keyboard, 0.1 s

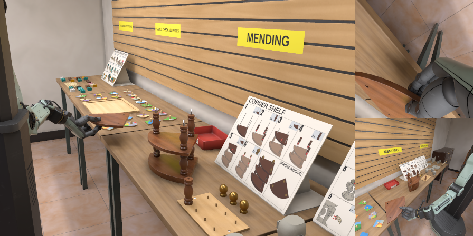R -366 478 1524, 72 -8 69, 4 100 8, 5, tips 19 43 148, 31 67 150, 9 68 149, -14 52 68. Base. Camera 576, 0 29 96, 100 0 0

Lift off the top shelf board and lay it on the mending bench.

> a1 f14 w1 x5
